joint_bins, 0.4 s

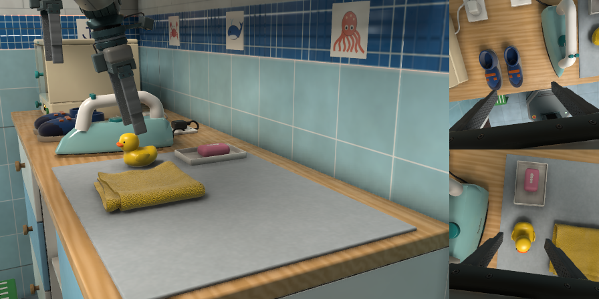R joints 96 25 -105 91 -96 74 71, 695 -110 95, 21 -1 -98, -6 -100 0, 99. L joints 97 43 -84 104 97 -99 62, 591 232 221, 0 0 -100, 0 -100 0, 128. Torso joints 692. Camera 420 -1081 287, 44 86 -25, 89 -45 -1

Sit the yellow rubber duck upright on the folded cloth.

112 124 123 117 116 116 126 193 128 128 128 128 128 128 128 255 129
